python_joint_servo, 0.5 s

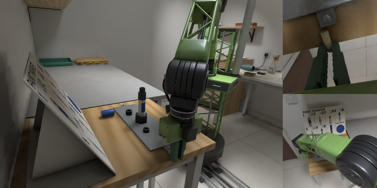R joints -16 58 71 0 51 128, 1019 274 798, 0 0 -100, -92 38 0, 11. Torso joints 580. Base. Camera 1392 436 1139, -73 -59 -34, -63 77 3
arm.servo_j([-0.279, 1.007, 1.235, -0.001, 0.897, 2.240])
arm.gripper.move(0.011)
torso.move(0.580)
base.move(0.000, 0.000, 0.000)

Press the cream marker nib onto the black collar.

arm.servo_j([-0.213, 0.965, 1.233, 0.232, 1.019, 1.970])
arm.gripper.move(0.000)
